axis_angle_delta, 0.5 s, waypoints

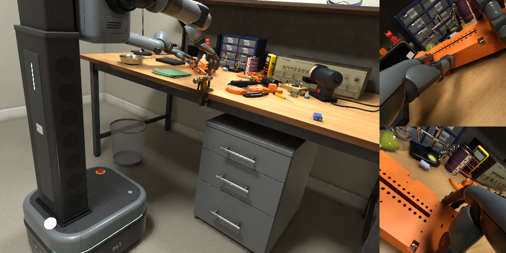R 730 -67 793, 2 -2 -100, 80 -60 2, 96, tips 17 -18 119, 29 107 123, 6 103 125, -17 98 121. L 719 104 751, 23 -11 -97, -94 25 -25, 49, tips 71 -87 86, 34 -147 91, 6 -159 94, -23 -150 90. Camera -538 -928 1044, 75 55 -38, 62 -78 10

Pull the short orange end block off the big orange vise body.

right position: -0.3 -0.4 -0.2; rotation: -0.74 -0.21 0.64 0.8; gripper: 9.1; thumb: 0.0 1.6 0.4; index: -0.1 -1.7 0.4; middle: 0.0 -1.1 0.1; ring: 0.0 0.0 0.0
left position: -0.2 0.1 -1.6; rotation: 0.14 0.99 0.07 2.5; gripper: 3.4; thumb: 0.1 0.0 0.0; index: 0.0 0.3 0.4; middle: 0.0 0.8 1.0; ring: 0.1 0.6 0.8
